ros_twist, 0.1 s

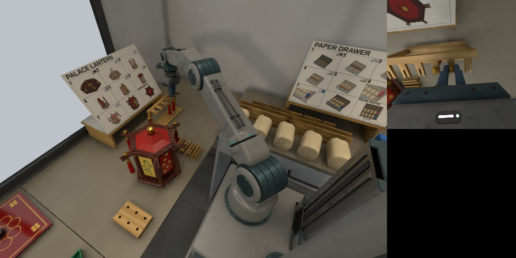R 636 -383 944, 0 0 -100, -1 -100 0, 14. Base. Camera 101 339 1525, 34 -63 -70, -87 -49 1

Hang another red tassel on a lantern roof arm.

twist: {linear: {x: 0.000, y: -0.001, z: 0.015}, angular: {x: 0.00, y: 0.00, z: 0.00}}
gripper: {position: 0.000}
cmd_vel: {linear: {x: 0.000, y: 0.000}, angular: {z: 0.00}}
